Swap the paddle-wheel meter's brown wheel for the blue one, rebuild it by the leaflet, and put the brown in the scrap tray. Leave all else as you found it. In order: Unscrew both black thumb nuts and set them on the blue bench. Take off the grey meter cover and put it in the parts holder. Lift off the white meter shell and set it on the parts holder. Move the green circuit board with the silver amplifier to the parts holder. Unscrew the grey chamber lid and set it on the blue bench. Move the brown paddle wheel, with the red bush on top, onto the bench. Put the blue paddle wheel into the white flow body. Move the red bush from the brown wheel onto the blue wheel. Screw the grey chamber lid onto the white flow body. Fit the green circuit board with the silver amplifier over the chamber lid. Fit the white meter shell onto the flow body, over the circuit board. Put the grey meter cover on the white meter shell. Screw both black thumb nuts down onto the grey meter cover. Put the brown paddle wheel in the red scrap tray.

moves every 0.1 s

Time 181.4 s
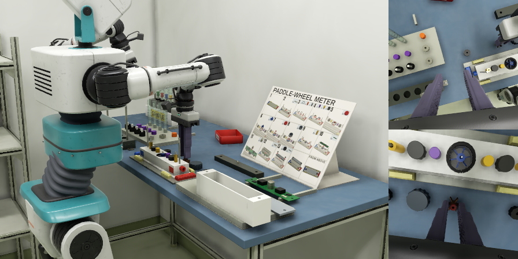C514 R491633671500600500449500586012e511545602 L446580708530594513539500408044e365542734

hold
hold
R500500500500500500496
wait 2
R500494500
R500486500
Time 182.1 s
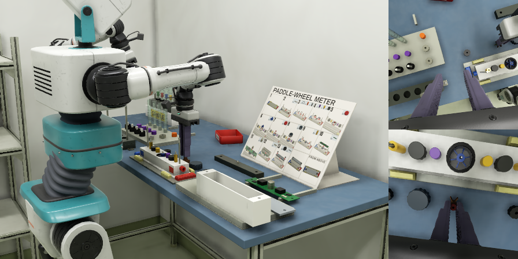C514 R491631671500600500449500586012e511544602 L447580708530594513539500408044e365542734

R499477499
R496471497
R487474492
R477483486
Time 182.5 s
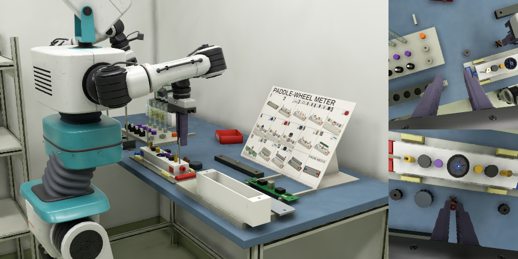C514 R487620669500600501449499586012e512538599 L447580708530594513539500408044e365542734

R469492480
R466497478
R470502481e499493499
R477505486
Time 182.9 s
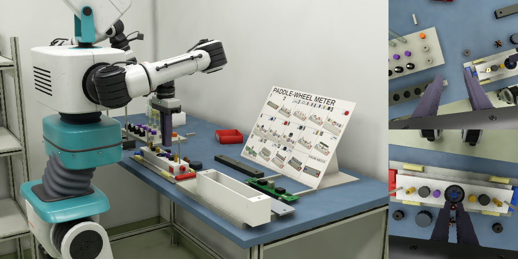C514 R474620660500600501449500586012e512534598 L446580708530594513539500408044e365542734

R487508492
R495510497
R499507500
hold
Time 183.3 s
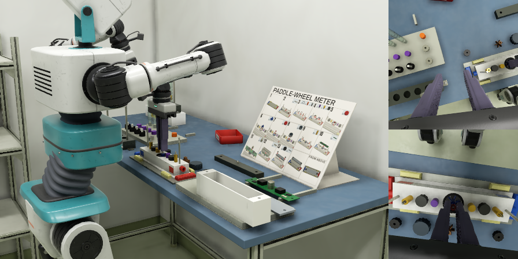C514 R471623659500600500449500586012e512535599 L447580708530594513539500408044e365542734

R500500500
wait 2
R500501500
R499502499
R499504499
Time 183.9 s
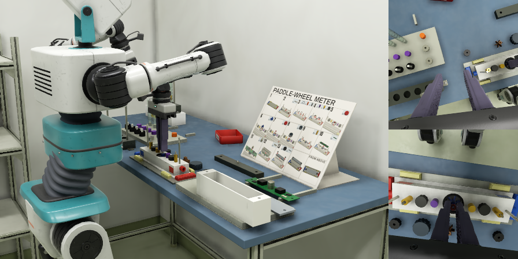C514 R471623659500600500449500586012e512535599 L446580708530594513539500408044e365542734

R500504500
R500504500
R500504500
R500504500
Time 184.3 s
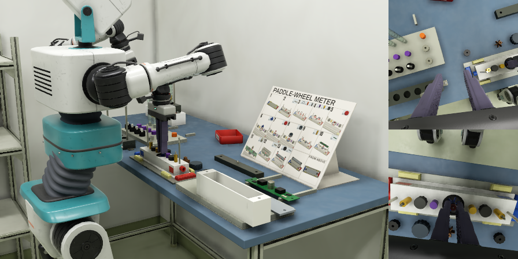C514 R471625659500600500449500586012e512536599 L446580708530594513539500408044e365542734

R500504500
hold
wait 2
R500500500500500500516
hold
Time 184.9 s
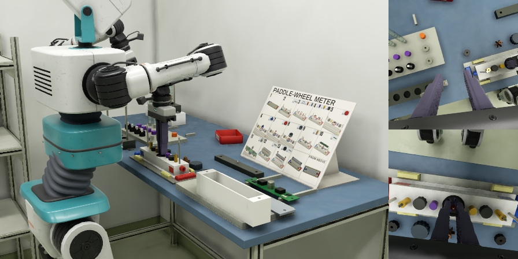C514 R471626659500600500449500586012e512537599 L446580708530594513539500408044e365542734

hold
hold
hold
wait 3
R500496500
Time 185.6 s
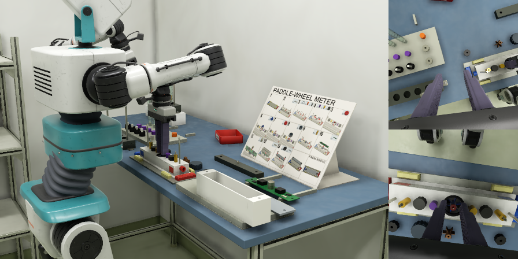C514 R471626659500600500449500586028e512537599 L446580708530594513539500408044e365542734

R500490500
R502485500
R505481501
R513484502
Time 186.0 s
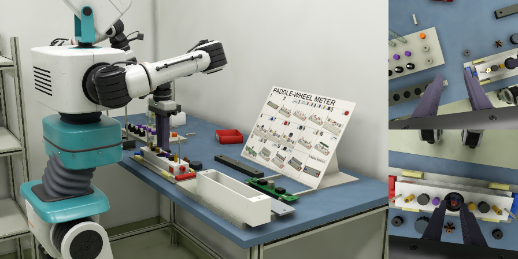C514 R472620659500600500449500586028e512534598 L446580708530594513539500408044e365542734

R525493505
R535503502
R541511496
R541515492500500500536
